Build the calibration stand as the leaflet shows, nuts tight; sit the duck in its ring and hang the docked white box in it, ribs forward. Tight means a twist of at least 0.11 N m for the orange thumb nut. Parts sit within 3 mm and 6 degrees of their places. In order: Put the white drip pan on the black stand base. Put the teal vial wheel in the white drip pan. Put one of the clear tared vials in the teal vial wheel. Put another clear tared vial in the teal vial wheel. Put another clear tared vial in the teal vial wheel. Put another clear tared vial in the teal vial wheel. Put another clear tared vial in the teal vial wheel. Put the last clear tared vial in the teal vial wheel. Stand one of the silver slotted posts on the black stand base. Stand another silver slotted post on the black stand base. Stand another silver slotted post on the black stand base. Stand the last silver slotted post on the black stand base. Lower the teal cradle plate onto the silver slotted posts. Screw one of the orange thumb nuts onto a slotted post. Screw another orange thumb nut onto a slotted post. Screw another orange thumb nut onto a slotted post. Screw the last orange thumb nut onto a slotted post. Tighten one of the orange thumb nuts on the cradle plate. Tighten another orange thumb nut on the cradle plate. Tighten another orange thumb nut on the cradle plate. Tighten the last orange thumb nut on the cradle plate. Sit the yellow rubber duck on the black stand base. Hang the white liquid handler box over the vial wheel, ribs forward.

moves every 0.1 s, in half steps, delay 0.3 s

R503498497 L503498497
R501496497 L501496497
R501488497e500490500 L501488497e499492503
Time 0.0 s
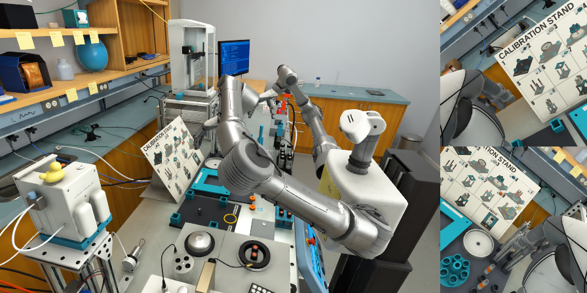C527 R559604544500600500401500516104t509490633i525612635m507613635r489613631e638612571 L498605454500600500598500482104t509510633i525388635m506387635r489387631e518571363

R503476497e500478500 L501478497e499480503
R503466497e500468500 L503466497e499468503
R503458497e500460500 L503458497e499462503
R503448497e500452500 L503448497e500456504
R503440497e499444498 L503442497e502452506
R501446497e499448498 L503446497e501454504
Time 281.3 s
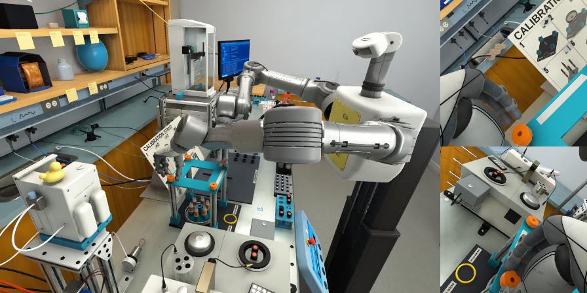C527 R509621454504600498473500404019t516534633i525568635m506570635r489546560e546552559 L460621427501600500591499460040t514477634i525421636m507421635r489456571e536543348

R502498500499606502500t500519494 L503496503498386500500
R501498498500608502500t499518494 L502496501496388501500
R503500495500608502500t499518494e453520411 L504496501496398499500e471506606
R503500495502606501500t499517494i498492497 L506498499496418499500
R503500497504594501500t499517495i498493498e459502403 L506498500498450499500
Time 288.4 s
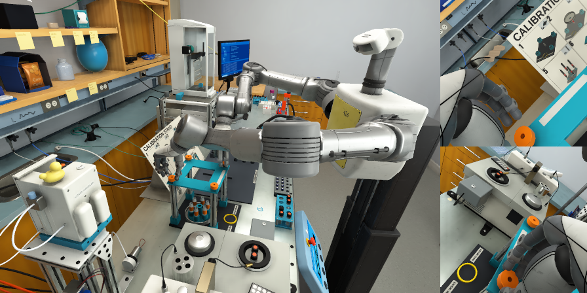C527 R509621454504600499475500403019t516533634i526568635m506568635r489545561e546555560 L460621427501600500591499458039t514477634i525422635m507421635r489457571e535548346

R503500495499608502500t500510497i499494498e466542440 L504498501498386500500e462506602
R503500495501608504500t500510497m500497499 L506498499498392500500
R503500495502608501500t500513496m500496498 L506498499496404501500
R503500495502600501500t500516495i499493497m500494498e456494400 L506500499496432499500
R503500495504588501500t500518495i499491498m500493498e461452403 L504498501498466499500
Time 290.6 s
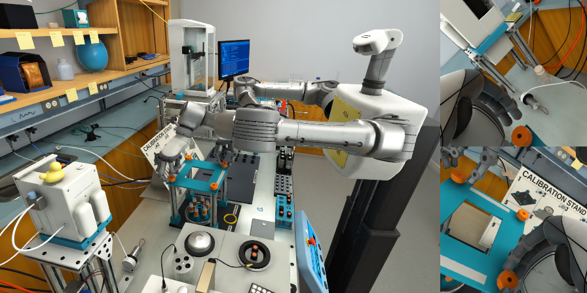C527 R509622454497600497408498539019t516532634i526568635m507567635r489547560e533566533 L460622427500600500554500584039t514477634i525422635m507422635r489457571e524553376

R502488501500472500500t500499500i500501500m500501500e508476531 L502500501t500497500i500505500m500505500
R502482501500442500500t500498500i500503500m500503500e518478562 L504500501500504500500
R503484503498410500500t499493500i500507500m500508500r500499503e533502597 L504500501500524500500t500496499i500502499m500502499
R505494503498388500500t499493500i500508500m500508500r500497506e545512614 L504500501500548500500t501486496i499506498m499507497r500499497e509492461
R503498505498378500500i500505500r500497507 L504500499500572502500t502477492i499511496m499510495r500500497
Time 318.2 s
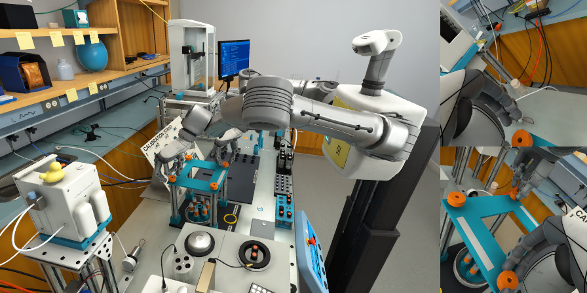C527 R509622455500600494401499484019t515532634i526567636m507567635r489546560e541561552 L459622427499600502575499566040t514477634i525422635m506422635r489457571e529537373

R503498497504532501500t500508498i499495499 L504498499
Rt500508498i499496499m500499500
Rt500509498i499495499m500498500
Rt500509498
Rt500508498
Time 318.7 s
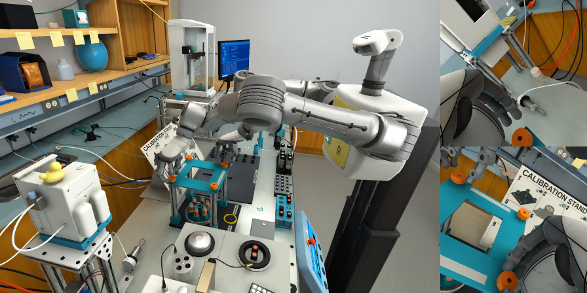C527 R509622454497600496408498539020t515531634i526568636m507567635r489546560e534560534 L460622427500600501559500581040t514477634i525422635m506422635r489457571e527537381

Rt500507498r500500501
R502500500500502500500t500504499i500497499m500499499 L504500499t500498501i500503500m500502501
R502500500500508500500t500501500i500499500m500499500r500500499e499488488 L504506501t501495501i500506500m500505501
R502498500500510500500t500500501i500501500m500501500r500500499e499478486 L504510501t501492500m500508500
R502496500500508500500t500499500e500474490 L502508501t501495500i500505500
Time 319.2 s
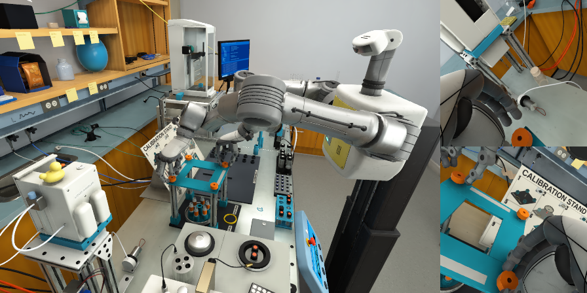C527 R509622454497600497408498539020t515531634i526568636m507567635r489546561e533560533 L460622427500600500559500581040t514477634i525422635m506422635r489457571e527538381

R502492500500494500500i500502500m500502500e503478503 Lt501495500i500505500m500505500
R502486501500468500500e511480528 L502502501t500499500i500501500m500501500
R503482503500438500500t500497499i500504500m500504500e520494565 L504502501500508500500t501491497i500503498m500503498r500500498
R503488503500414500500t499493500i500508500m500509500r500498505e530510594 L504500501500524500500t502481494i499507497m500508496r500500497
R503496503500398500500i500508500m500509500e539514606 L504498499500546500500t502475491i499511497m500511495r500500497
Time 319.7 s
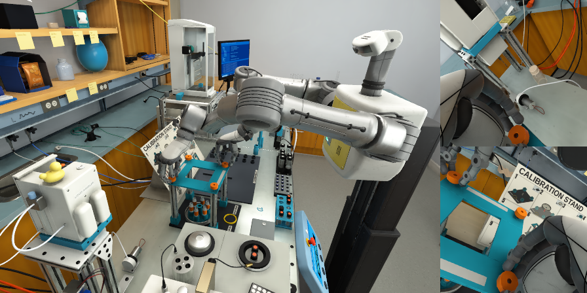C527 R509621454497600497408498540024t515529634i526569636m507569635r489546560e533555531 L460624427500600500559500581024t515470635i525430636m506430636r489457571e526539382

R503500503498392500500r500499506 L503496497500564500500t502476492m500512495r500500497
R500498502498390500500t500499500r500499506 L503496495500576500500t502476492i498510497m499514495r500500497e516494432
R500498502498390499500r500499505 L502498493500582502500t502476492r500500497
R500498500498398499500r500500504e529450532 L502498493502576501500t502478492i499508497m500512495r500499497
R500496498496414499500 L502498493502560500500t501481494i499507498m500510496r500499497
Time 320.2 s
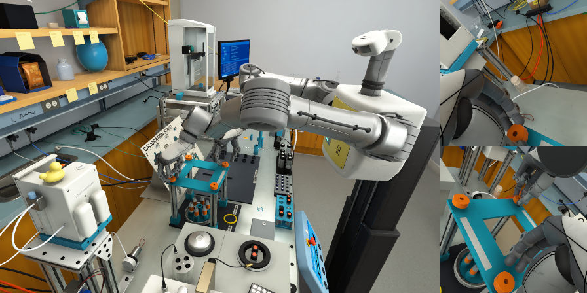C527 R509620455500600497408499461040t514523634i526578636m507579635r489544566e541555551 L460625428501600500583500555019t516467633i526433634m507431634r489457567e528538374

R498496499496426499500r500500501 L503496495502544500500t501483494i499506498m500509496r500499497e510504467
R496496501498430500500e495452472 L501496496502534500500t500485495i499505498
R498496499498432500500e486514485 L501498498502522501500t500486496i500505499m500508497r500499498
R501498498498430500500e476584494 Lt500486496
R504498499500424498500e469602483 Lt500484495i499506498r500498499
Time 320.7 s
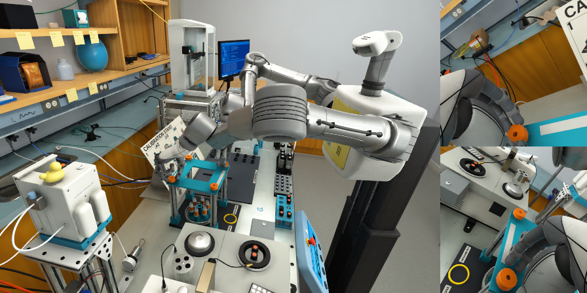C527 R509620455503600498465499406040t514523634i526579636m507579635r489543571e547543558 L460624427500600499600500505019t516467634i525433634m506431635r489455562e532538360

R502498500501410498500 Lt500484495m500509496
R503498497500402498500 Lt500485496i499505499m500508497
R505498495500406498500 Lt500485496i499505499
R505498495501422498500 Lt500484495m500509496
R505498497501454498500 Lt500484495m500508497
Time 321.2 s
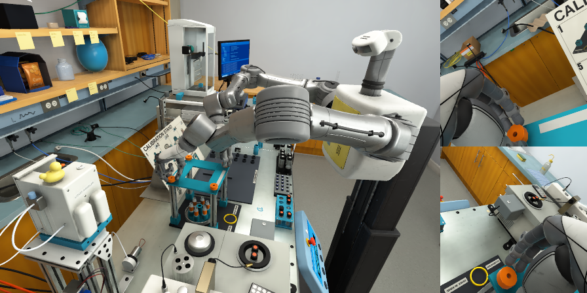C527 R508620455503600500533499406040t514523634i526579636m507579635r489543571e542556553 L460624428500600500600500498019t516467634i525433634m506431635r489453560e533538357

Lt500486496
Lt499486496i500504498m500507497
R502498501 Lt499487496
R502500500t500502500i500496500m500498500 L502498500500504500500t500482494i499507498m500510496
R502504500t501505500i500494500m500494500e496498491 L501498498500522500500t502469487i498513495m500516492r500501501
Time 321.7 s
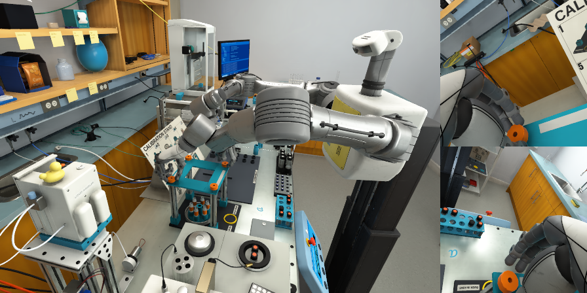C527 R509620454504600501571498429040t514523634i526579636m507579635r489543571e536564541 L460624427500600501600500498019t516467634i525433635m506431635r489453560e533538357

R502510500t501508500i499493500m500491500 L501498498500540500500t503461481i497517493m499520490
R502508500t501504500i499493500m500495500 L501498498500548500500t503461481i497517493
R502504500t501503500m500500499 L501496498500544500500t503461481i497518493m500521490r500500499e506494490
R500502502t500503500 L500496498500528500500t503462482i498519493
R501502504500506502500t501503500m500501500 Lt503462482
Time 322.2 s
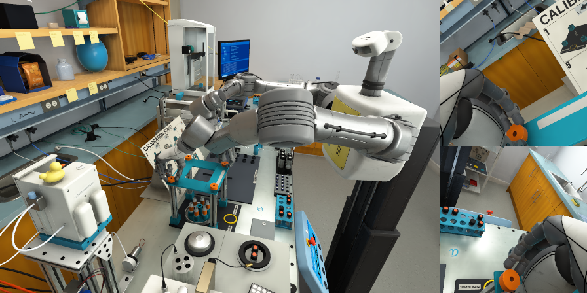C527 R509621454505600501570498429027t515529634i526572636m507573636r489543571e535563540 L460625427500600500598500480017t516466633i525434634m505432634r489454561e534538355

R503502503500526502500t500503499i500495499m500497500 Lt503462482
R502500501500554500500t501513496i499490497m500492498r500500497 Lt502463483i497517494m498520491
R502500501500580500500t502522492i498486495m499487495e528476563 Lt502465484i497516494
R503500503500596500500t502522492i498487495r500500497 L502498500t502466485i496515494m499519491
R503498503499594502500t502520493i498488496m500490496r500500497e535442557 Lt501468486i496514494m501518492
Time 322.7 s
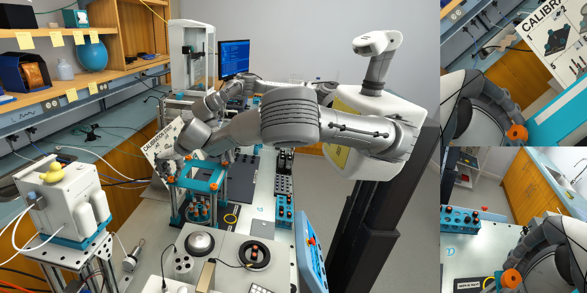C527 R509622454504600501561499421021t516532634i526568636m507572635r489543571e536563542 L460624427501600500594500465017t516466633i526435634m507432635r489454560e535537353

R504498501499584502500t502521493i498488496m500490497r500500497e529428534 Lt501469487
R504498499499578502500t501520493r500500497 Lt501469487m501517492
R506498499498576500500t501519494m499491497r500501497e518458514 Lt501469487
R508500500498572500500t501517495i498490497r500501497 Lt501469487
R506500500498576500500t501515495m500492497r500501497 Lt501469487
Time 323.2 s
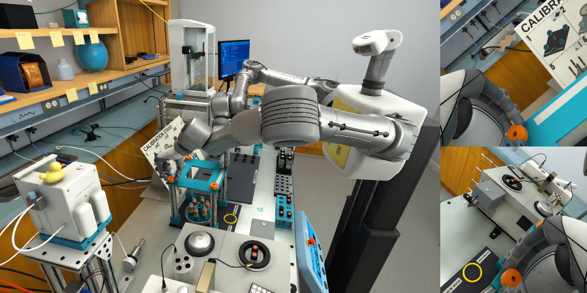C527 R509622454504600499489500401018t516534633i526566635m507570635r489543566e544550556 L460624427500600500593500465018t516466633i525434634m506432635r489454560e535537353

R504500501499590502500t500513496i498491497m500493497 Lt501468487
R504500499499602502500t500511497m500493498r500501498 Lt501468487
R505498497499608502500t500510497i498491498e466546455 Lt500468486
R505498497500608502500t500510497r499502499 Lt500468486
R505498497502608501500t500510497m500494498e454514406 Lt500468486m499518492
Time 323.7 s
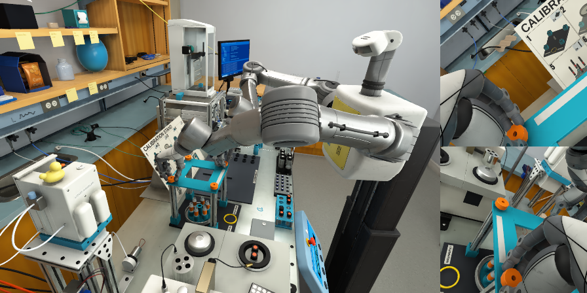C527 R509622454502600496426499432018t516535633i527567635m506571635r489545561e546553559 L460624428501600500593500465018t516466634i525434634m507432635r489454560e535537353

R505500497502602501500t500509498i498492497r500501500 Lt501466486i498516494
R504498499502590501500t500507498m500495498e466500405 Lt501466485
R504498501504568501500t500506499i498493498m500496499e477484423 Lt501466485
R504498501504536501500t500507498 Lt500467486
Rt500508498 Lt500467486i497515494
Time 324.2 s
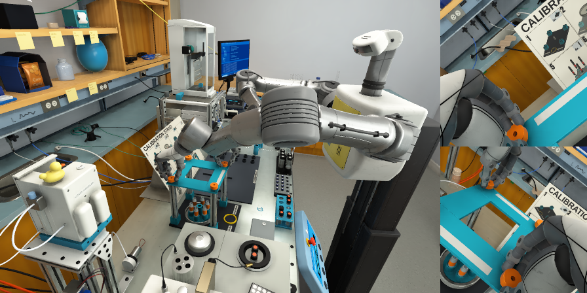C527 R509623454498600495402499517019t516534633i527567636m506570635r489547560e536561542 L460624427501600500593500464018t516466634i525434634m507432635r489454560e535537353

Rt500507498 Lt500467486
Rt500506499i498493498 Lt500468487
R503498503500502500500t500503499i499496499m500498499e501494496 L499498496500510500500t500468487
R505498503500508498500t500501500i500499500m500499500e500486492 L501498496500528500500t500467486
R505498503501510498500t500499500i500501500m500501500e499480488 L501500496500542500500t500467486
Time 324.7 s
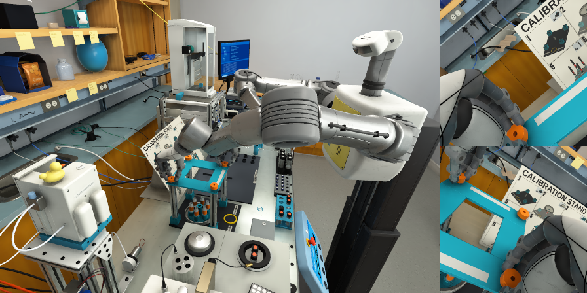C527 R509622454496600497408498539019t516534634i527567636m506571635r489547560e533559532 L460624427501600500593500464018t516467634i525434634m507432635r489454560e535537353

R503496503502508500500m500501500e500478490 L501500496500548500500t500467486
R503492503500490500500t500499500i499501500m500501500e505478505 L501498496500542502500t500467486
R503486503500464500500t500499500m500502500e512480538 L500498498t500467486
R503484503500434500500t499496500i499503499m500505500e520500573 L500498500498508500500t500467486
R501488504500406500500t499492500i499509498m500508500r500498505 Lt500467486
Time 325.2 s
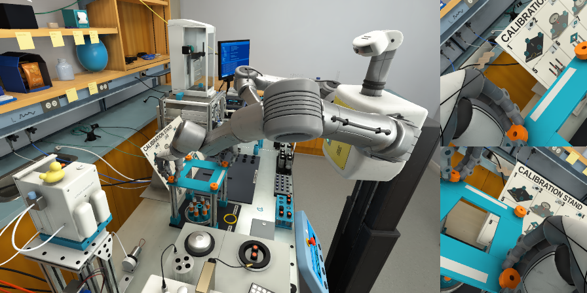C527 R510622454497600497410498543023t516532634i528570636m506572635r489547560e533555530 L461624427501600500579499439018t516467634i525434634m507432635r489454560e536534354

R501496506498390500500i499510498m500506500r500497507 Lt500467486
R501498504498384500500t499495500i499506500m500502500r500497507e549502605 Lt500467486
R501498504498386500500i500500501r500499505 Lt500468486
R500498502498386499500r500500504e538460552 Lt500468486
R500498500498396499500i500498500 Lt500467486
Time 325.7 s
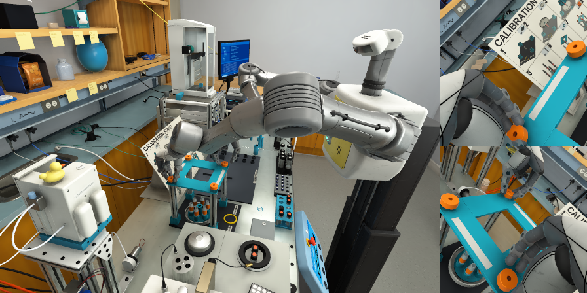C527 R510620454500600497404499473039t514525634i526580635m506580635r489544566e539554548 L460624427501600500576499435018t516467634i525434634m507432635r489454560e536532355

R498494499496412499500 Lt499467486
R496494499496428499500 Lt499467486
R496496499496434501500e490486476 Lt499467486
R497496497498428500500e478568495 Lt499467486
R501498498500418500500e469610493 Lt499468486
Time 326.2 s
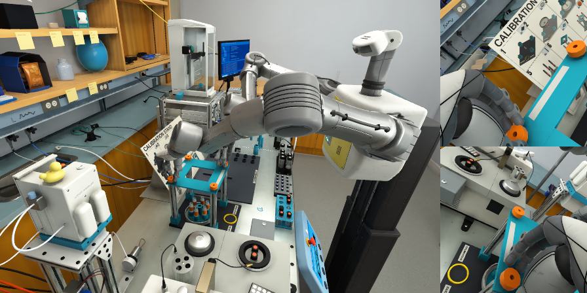C527 R510620455504600498461500408040t514523634i526578635m506579635r489544571e547542557 L460624427501600500576499435018t516467634i525434634m507432635r489454560e536532355

R504498499500412498500 Lt499468486
R503498497500414498500 Lt499467486
R505496495500426498500 Lt499467486
R505498495501456498500 Lt499467486
R503498497 Lt499467486
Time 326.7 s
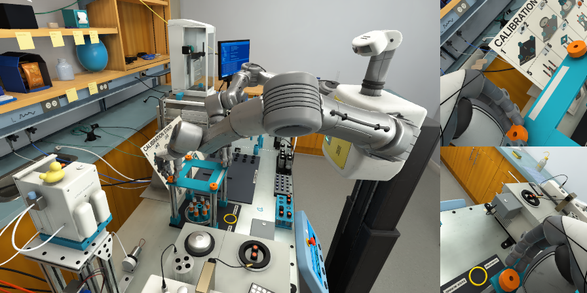C527 R509620455503600499528498404040t514523634i526578635m506579635r489544571e542553553 L460624427501600500576499435018t516467634i525434634m507432635r489454560e536532355

Lt499468486
Lt499468486
R502500501t500502500i500497500m500497500 L501500498500508500500t499468486
R502506501t501505500i500494500m500494500 L501498498500524500500t499467486
R502510501t501508500i500491500m500491500 L501498498500540502500t499467486
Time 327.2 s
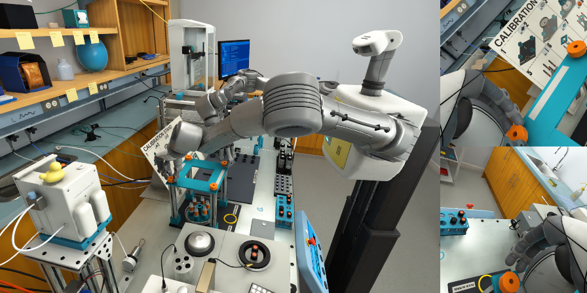C527 R509620454505600500552498415040t514523634i526578635m506579635r489544571e538560546 L460624427501600500576499435018t516467634i525434634m507432635r489454560e536532355

R500508502t502510500i500490500m500490500 L502498500500548502500t498467486
R500504500t501509500i500495500m500498500 L503498497500546500500t498468486
Rt500503500i500496500m500501499 L503498495500530500500t498468487
R502502500t500507497i499495498m500491496 L503498497t498467486
R502502501t502523491i498486495m500482493r500500497 Lt498467486m499518491
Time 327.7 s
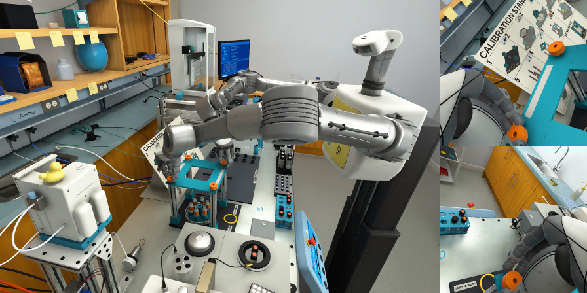C527 R509622455505600501552498415021t516532634i526567636m506571636r489544571e538561546 L460624427500600500556500417018t516466634i525434634m507432635r489454560e535536354

R502502501500506500500t504537482i496480492m499476490 Lt498467486
R502502501500524500500t504538481i496481492m499477490r500500497e508490516 Lt498467486i498517493m499519491
R502502501500542500500t504538481i497481492m498476489r500500497 Lt498467486
R502500501500554502500t504538481r500500497 Lt498467485
R500500502500550502500t503533485i497483494m499478491r500500497 Lt498467486
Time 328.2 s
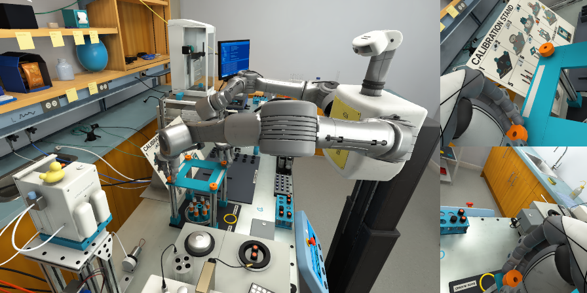C527 R509622454505600500549498413016t516535633i525564635m507570635r489544568e538561547 L460624427500600500549500413018t516466633i525434634m506432635r489454560e535542351

R498500500500532500500t503531486i496486494m503479491r500501497 Lt498466486
Rt502528487i497491496m503481492r500501497e503492503 Lt498466485
Rt502526489i497492496m501482493r500501497 Lt498466485
Rt501525490i497492497r500501498 L501498498t497467486
R498502500t501524491i497492497m500483494 Lt497467486
